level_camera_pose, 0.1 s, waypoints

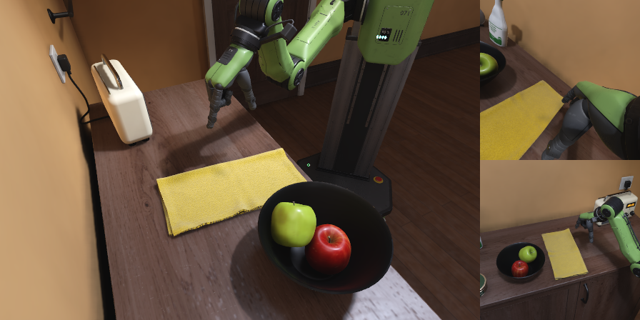R -26 339 535, 5 100 -6, -80 0 -61, 70, tips 15 -12 123, 15 104 124, 7 43 75, -10 41 66. Camera 484, -1 66 75, 100 2 0
R494585384505600494420500439070t500500500i500500500m500500500r500500500

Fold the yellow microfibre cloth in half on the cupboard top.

done
